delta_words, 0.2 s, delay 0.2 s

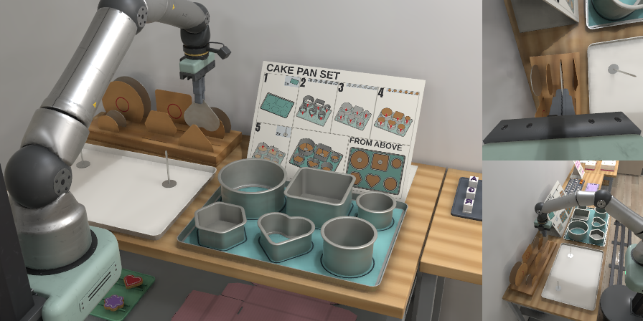R -136 729 1644, 0 100 0, -43 0 -90, 1. Base. Camera 1736, -2 49 87, 100 3 0

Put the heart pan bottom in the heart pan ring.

R right 5 up 44 near 16 tipnear 2 ccw 6 close 1 B500500500
